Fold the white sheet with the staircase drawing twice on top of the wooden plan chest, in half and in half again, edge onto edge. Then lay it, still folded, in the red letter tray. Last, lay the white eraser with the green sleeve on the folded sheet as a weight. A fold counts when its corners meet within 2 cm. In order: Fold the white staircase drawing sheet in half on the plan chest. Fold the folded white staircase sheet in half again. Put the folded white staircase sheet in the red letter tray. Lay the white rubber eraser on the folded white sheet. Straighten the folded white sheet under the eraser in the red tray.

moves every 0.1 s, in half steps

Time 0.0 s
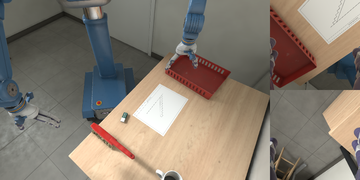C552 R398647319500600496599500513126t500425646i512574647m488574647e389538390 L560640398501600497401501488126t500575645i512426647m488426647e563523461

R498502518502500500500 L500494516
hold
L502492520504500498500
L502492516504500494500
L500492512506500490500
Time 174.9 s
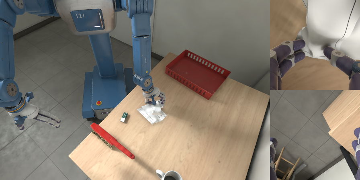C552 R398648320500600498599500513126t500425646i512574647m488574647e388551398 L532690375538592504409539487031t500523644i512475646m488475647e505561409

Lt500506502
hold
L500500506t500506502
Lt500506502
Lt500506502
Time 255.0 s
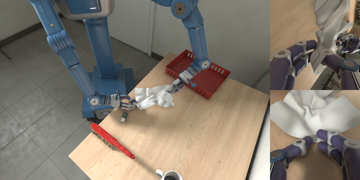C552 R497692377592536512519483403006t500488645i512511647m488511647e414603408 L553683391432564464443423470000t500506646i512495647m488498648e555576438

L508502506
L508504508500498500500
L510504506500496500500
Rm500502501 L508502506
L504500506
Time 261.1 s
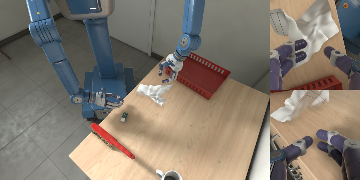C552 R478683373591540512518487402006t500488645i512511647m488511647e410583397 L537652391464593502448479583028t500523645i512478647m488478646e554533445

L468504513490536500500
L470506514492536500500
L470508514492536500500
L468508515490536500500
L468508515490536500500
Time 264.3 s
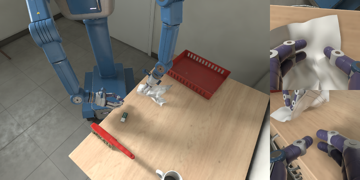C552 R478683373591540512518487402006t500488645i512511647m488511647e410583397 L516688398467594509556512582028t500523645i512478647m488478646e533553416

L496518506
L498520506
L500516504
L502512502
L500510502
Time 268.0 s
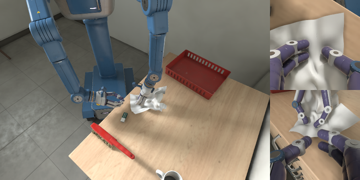C552 R478682375591541512518488402014t500484646i512515647m488515647e410582397 L505693380466594494513511598020t500520645i512482646m488482646e520558408

R526490524t500475500i500525500m500526500
R532490499i500519500
R536494487
R538498487500500496500m500504500
R538500489500502494500
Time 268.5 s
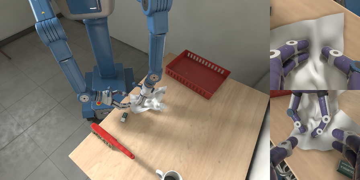C552 R488682374591539511517488402059t500462646i512537647m488538647e414584399 L505693380466594494513511598020t500519645i512482646m488482646e520558408

R536504493502502494500
R532506495
R526508498500502500500
R520510502498504500500
R514514504500506500500
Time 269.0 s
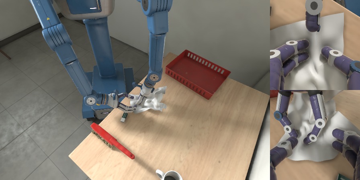C552 R495685372592537510516489402059t500461646i512537647m488538647e415593403 L505693380466594494513511598020t500519645i512482646m488482646e520558408

R508518506
R504518506500504502500
R500516506498504504500
R498510506
R496506508500504502500
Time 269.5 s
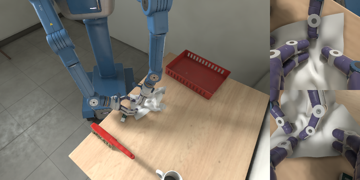C552 R497692370592540507513489401059t500461646i512537647m488538647e415601407 L505693380466594494513511598020t500519645i512482646m488482646e520558408

R496502508
R496496510
Lt500504501i500496501m500496501
R496492512
Lt500505501
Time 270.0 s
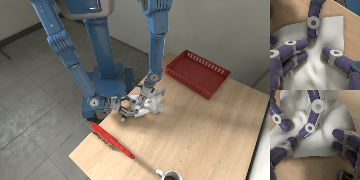C552 R497693370592540506511489401059t500461645i512537647m488537646e414604408 L505693380466594494513511598023t500520644i512479647m488480647e520558408

Lt500505501i500498500m500497500
Rm500501500 Lt500506502m500497500
Lm500497500
Lt500506502
Rm500502500 Lt500506502m500500501
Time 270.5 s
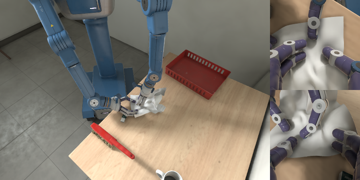C552 R497693370592540506511488401059t500461645i512537647m488537646e414604408 L505693380466594494513512598026t500521644i512478647m488477647e520558408

Lt500507503m500501500
hold
Lt500507503
Rt500499500m500502501 Lt500508502
Lt500508502
hold
Lt500508502
Rm500503501 Lt500509502
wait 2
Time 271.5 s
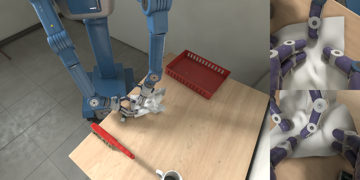C552 R497693370592540506511488401059t500461645i512537647m488537647e414604408 L505692380466594493513512598027t500522645i512478647m488478647e520558408

hold
Rm500504500 L500500506t500512503i500498500m500498500
L500488506500498500500t500526501i500486500m500486500
L502464504502496500500t500540498i500474500m500474500
R494492516m500505501 L506440500504494500500i500474500m500474500
Rt500501500 L514422494512490502500t500510498
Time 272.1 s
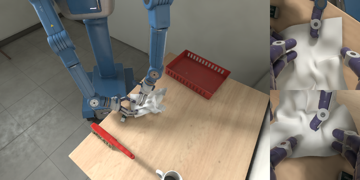C552 R497693370592540506511488401059t500460645i512537647m488537646e414604408 L506685380467594494511510599084t500558645i512457647m488457647e521551410

L522414490518486502500t500496500
Rm500505501 L536414487518484500500t500493501
L548418487516484500500
L562422485510484500500
L574432485506486500500t500499500
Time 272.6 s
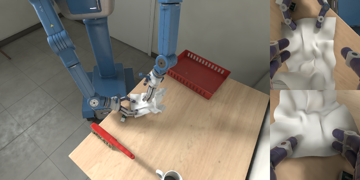C552 R497693370592540506511488401059t500461645i512537647m488537646e414604408 L515663376466594501497498600088t500554645i512449647m488449647e529536419

Rm500505501 L582442487504486500500
L588454491504486500500
L594470493
L598484496500496498500
L596494498
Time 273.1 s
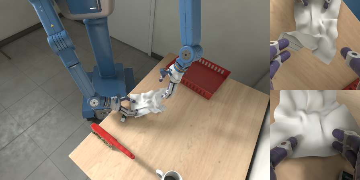C552 R497693370592540506511488401059t500461645i512537647m488538647e414604408 L538653373465594499488496599087t500553645i512449647m488449647e542536429

Rm500505501 L588502503
L572504503
L558502503500500498500
L534500505
L514500506
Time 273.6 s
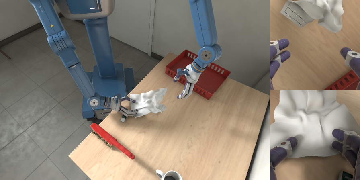C552 R497693370592540506511488401059t500461645i512537647m488538647e414604408 L555653373465594499488497599087t500553645i512449647m488449647e547543431

hold
hold
hold
hold
L502500504
Rm500506500 L500502502
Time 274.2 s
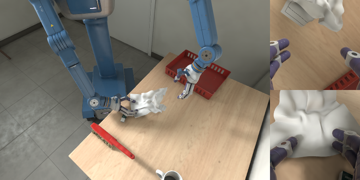C552 R497693370592540506511488401059t500461645i512537647m488538647e414604408 L555654372466594499488497599087t500553645i512449647m488449647e547543430

hold
hold
Rt500500501 L504498506500498500500
hold
Rm500504501
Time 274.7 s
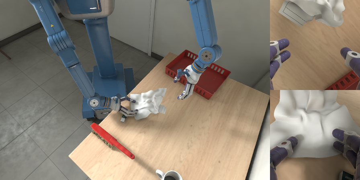C552 R497693370592540506512488401060t500462646i512537647m488540646e414604408 L555654372466594499488497599087t500553645i512449647m488449647e547543430

R494492514500500500500t500499500
Rm500503501
hold
Rm500501500
hold
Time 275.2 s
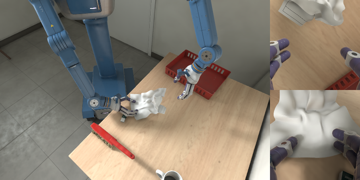C552 R497693370592540506511488401061t500461646i512537647m488540647e414604408 L555654372466594499488497599087t500553645i512449647m488449647e547543430

Rm500500501
Rm500499500
L502506508t500495500i500504500m500505500
L506530512498498504500
Rt500500499m500499500 L510550516496498506500i500504500
Rm500498500 L510556516494498506500t500497500i500504500m500503500
L506558516494498506500
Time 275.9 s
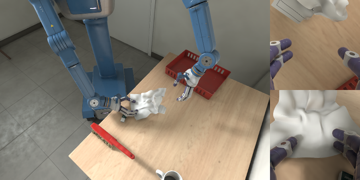C552 R497693370592540506511488401061t500461645i512537647m488540647e414604408 L556663374462592496487499599078t500548645i512453647m488453647e548551428

Rm500498500 L498558514496498506500t500501500i500500499m500500499
Rm500497500 L490558510498498506500t500496500i500504500m500505500
L480552506498500506500t500499500i500501500m500501500
L468542505498500508500t500495500i500505500m500505500
Rt500500501m500497500 L454522501498498510500t500501500i500499500m500499500
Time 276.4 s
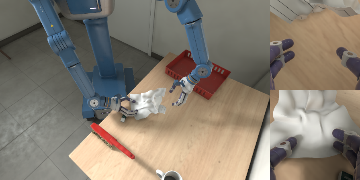C552 R497693369592540506511488401061t500460645i512537647m488539647e414604408 L552678375456589494487500599071t500545645i512457647m488457646e545564424

Rm500496500 L446504499498498510500t500501500
L444494497498500510500
Rm500496499 L448490497498500510500
L456488499498500510500m500499500
Rt500501500 L468490501
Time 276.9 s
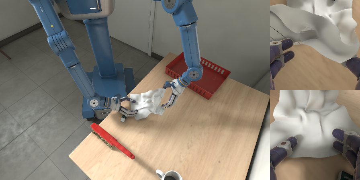C552 R497693369592540506511488401060t500461646i512537647m488539646e414604408 L538678373447585493487500599073t500546645i512455647m488456647e542562421

Rm500496500
L498496502500498502500
hold
Rm500495500
hold
hold
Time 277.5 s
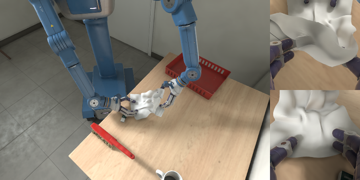C552 R497693369592540506511488401060t500461646i512537647m488538646e414604408 L536677372446584492486500599073t500546645i512455647m488456646e541561421

L502498506
hold
hold
Rm500495500 L486494498
L468492495
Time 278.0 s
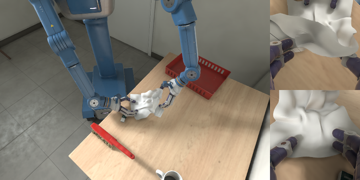C552 R497693369592540506511488401060t500461646i512537647m488538646e414604408 L535677372446584492486500599073t500546645i512455647m488456646e541561421

L460496493
L458498493500500498500
L460502495
Rm500495500 L460508497500500498500
L462514499500500496500
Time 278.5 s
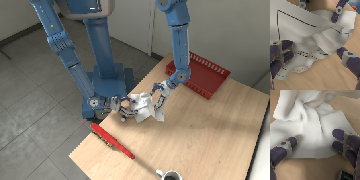C552 R497693369592540506511488401060t500461646i512537647m488538647e414604408 L522678369447585493487500599073t500546645i512455647m488456646e535558417

L462516501500500494500
Rm500495500 L466518501500500494500
L470518500
Rm500495500 L482510502500498498500
hold
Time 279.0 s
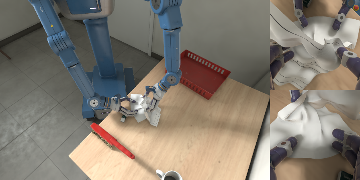C552 R497693369592540506511488401060t500461646i512537647m488538647e414604408 L515682369451587493486500599074t500546645i512455647m488456646e529559413

hold
Rt500502500
Lt500499500i500501500m500501500
L518492506500500502500t500488500i500512500m500512500
Rt500501499 L548480509500500504500
L574474513498500506500t500488500i500512500m500512500
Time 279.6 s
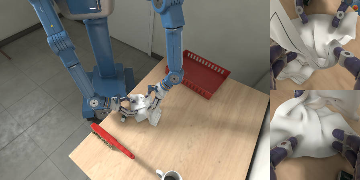C552 R497693369592539506511488401059t500461645i512537647m488538647e414604408 L519680370449586493486500599059t500539646i512462647m488464647e532558415

L586478517t500488500i500512500m500512500
Rm500495499 L590488521502500498500t500492500i500508500m500502500
L586498523502500490500t500487497i500510498m500510498
L576502523504494488500t500477492i500518495m500519495
Rt500500501m500496500 L564500521510488490500t500471488i500523492m500526492
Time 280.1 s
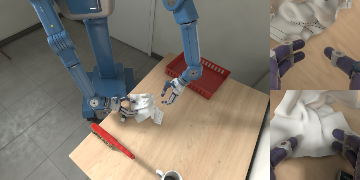C552 R497693369592540505511487401058t500462645i512537647m488537646e414604408 L540678374451587493486501599031t500524644i512475646m488475646e543560423

L548498519514480492500t500500502i500501501m500500501
L534496515516472494500t500516507i500490504m500488504
L528494516518468494500
L526494516518468494500i500493502
Rt500499501 L524492516518466494500
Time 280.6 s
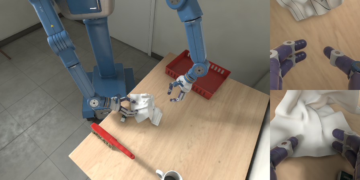C552 R497693369592540506511488401058t500462645i512537647m488538647e414604408 L551677377458591495461487591030t500524646i512477646m488477646e546560425

Rm500496500 L522492516518466496500t500501500
Rt500498501 L520492518518466498500
Rt500498500 L520490520518468500500
L516490518518468504500
L512490516516468508500
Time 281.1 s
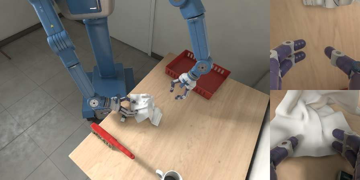C552 R497693369592540506511488401058t500462646i512537647m488537647e414604408 L556676381459591497436474572031t500525646i512476647m488476646e548559428

Rt500497500 L508490516516468512500
L508490518516468512500
Rm500497500 L508492518514468512500
Rt500497500 L506490518514466512500
Rm500498499 L506490520514468514500
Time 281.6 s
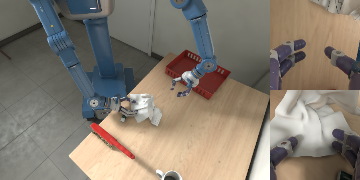C552 R497693369592540506511488401059t500461646i512537647m488537647e414604408 L558674384450587496422457546031t500525646i512476647m488476646e551562431

Rt500497499 L506488518514468514500
L506490520516468512500
Rm500498500 L504488518516468512500
Rt500498500 L502488518514468512500
L502488518514468512500
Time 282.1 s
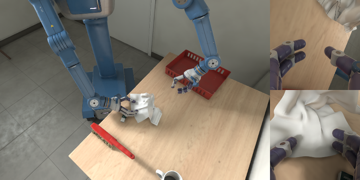C552 R497693369592540506511488401060t500460645i512537647m488538646e414604408 L559672387442581492419444519031t500525646i512476647m488476646e554563434

Rt500499501 L500488518512468514500
L500490516508468518500
L498490516504468520500
L496490516502468520500
L494490514500468520500
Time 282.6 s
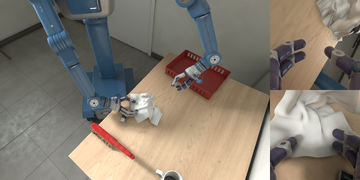C552 R497693369592540506512488401060t500461645i512537647m488538646e414604408 L558669390433571479429430489031t500525646i512476647m488476646e558564440

L494490514500468520500
L492490514502468520500
L492490514502468520500
Rm500497501 L496492512500476516500
Rt500499501
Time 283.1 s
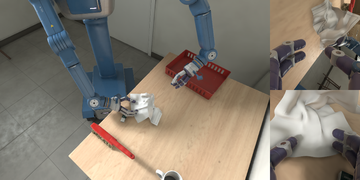C552 R497693369592540506512488401060t500461645i512537647m488538646e414604408 L556668391430560461447420472031t500525646i512476647m488476646e562565446

L500496506500498502500
hold
Rm500498500
L500496504
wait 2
Rt500500499m500498499 L500492500502510494500
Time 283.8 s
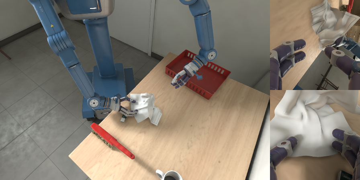C552 R497693369592540506511488401060t500461646i512537647m488538647e414604408 L556668392430559460448419472031t500525646i512476647m488476646e562565446

L496484494502522486500
L494478490500530482500
L494478490500532480500
Rm500498500 L496480490500534480500
L496478490502534480500
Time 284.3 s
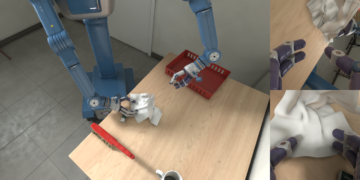C552 R497693369592540506511488401060t500461645i512537647m488538646e414604408 L554664388432570480430429490031t500525646i512476647m488476646e559560442

L494478490502534480500
L494480490500532482500
Rt500500501 L494480490500532482500
L494480492502532480500
L492480490502532480500
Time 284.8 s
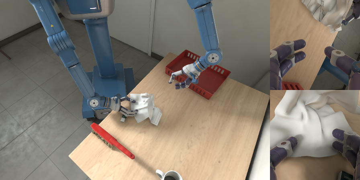C552 R497693370592540506512488401059t500461646i512537647m488538646e414604408 L553659385442581500419442513031t500525646i512476647m488476646e554553435

L492482490500532480500
L492482492500532480500
L492482494502532482500
L492484492502532482500
Rm500497500 L490486492500532480500
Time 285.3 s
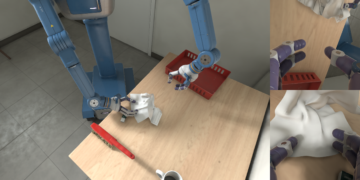C552 R497693370592540506512488401059t500461646i512537647m488538646e414604408 L550656381459590515419456539031t500525646i512476647m488476646e547547429

L488486492498534482500
L488486492496534486500
L490488494494534490500
Rt500499500 L490490492492536494500
L488492494490536496500
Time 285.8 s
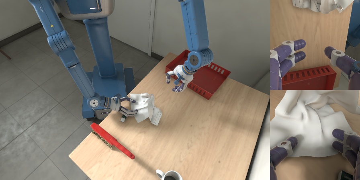C552 R497693370592540506512488401059t500461646i512537647m488538646e414604408 L547653378474594520432467566031t500525646i512476647m488476646e540541424

L488492494490536496500
L488490494490534496500
L488492494490534496500
L486492494490536496500
L486494494490536496500
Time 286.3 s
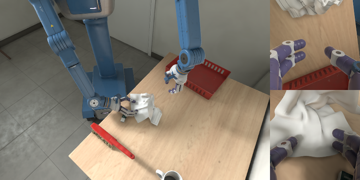C552 R497693369592540506511488401060t500461646i512537647m488538646e414604408 L544652375483597518455476586031t500525646i512476647m488476646e535536423

L486496496490536496500
Rt500500499 L486494494490536496500
Rm500497501 L486494494490534496500
L484496494490534496500
L486496494490536496500
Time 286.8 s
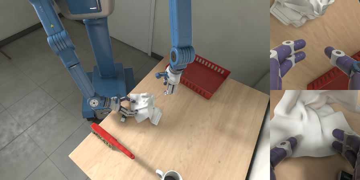C552 R497693369592540505511487401059t500461645i512537647m488538647e414604408 L539651372492599513489487598031t500525646i512476647m488476646e531532422

L486494494490536496500
L486494494490536496500
Rt500500501m500498500 L486496496490536496500
L486496496490536496500
L488498496490536496500
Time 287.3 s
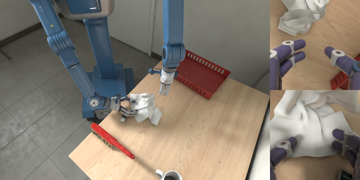C552 R497693369592540505511488401059t500461645i512537647m488537647e414604408 L535650369499600504523496597031t500525646i512476647m488476646e526527421

L488500496490536496500
Rm500498499 L488500496492536496500
L488498496494536496500
L488500496494536496500
L488502498494536496500
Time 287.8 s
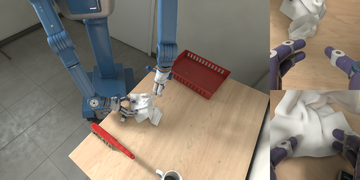C552 R497693369592540506512488401059t500461646i512537647m488538646e414604408 L531650367502600498551501586031t500525646i512476647m488476646e523525421

Rm500498500 L490502498496538496500
L490502498496536496500
L490504498496538496500
L490504498496536496500
L490504498496536496500
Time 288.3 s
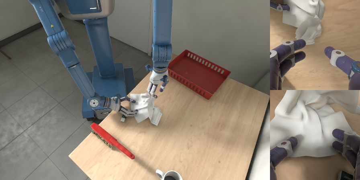C552 R497693369592540506512488401059t500461646i512537647m488538646e414604408 L527651365503600492580502561031t500525646i512476647m488476646e520525419

L490504500496536496500
L490504500496538496500
L492504500496538496500
L492506498496536496500
L492514498496534496500
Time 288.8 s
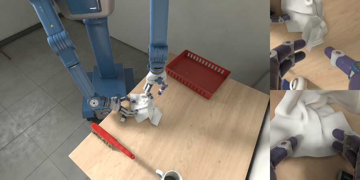C552 R497693370592540506512488401059t500461646i512537647m488538646e414604408 L524653363503599487596501530031t500525646i512476647m488476646e517525418

L494524496496530496500
L496534496498524498500
L500540498500516498500
Rm500497500 L502530500500508500500
Rt500499500
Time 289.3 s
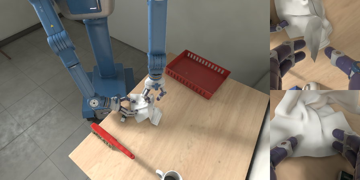C552 R497693369592540506512488401059t500461646i512537647m488538646e414604408 L523661362502599486599500513031t500525646i512476647m488476646e516532414

L504500504
L504498506500500498500
hold
hold
hold
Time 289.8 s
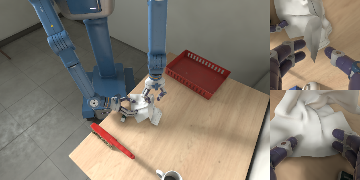C552 R497693369592540506511488401059t500461645i512537647m488538646e414604408 L523661362502599486599500513031t500525646i512476647m488476646e516532414

L502510502t500497500i500503500m500502500
L502522500t500495500i500505500m500504500
L504524502t500495500i500505500m500504500
L504518502t500495500i500505500m500504500
Lt500495500i500505500m500504500
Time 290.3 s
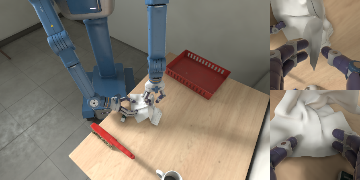C552 R497693369592540506511488401059t500461645i512537647m488538646e414604408 L523666361502599486599500513020t500519646i512482647m488480646e516536412

Lt500495500i500505500m500504500
L502498504t500495500i500505500m500504500
Lt500495500i500505500m500504500
Lt500495500i500505500m500504500
Rm500498501 Lt500495500i500505500m500504500
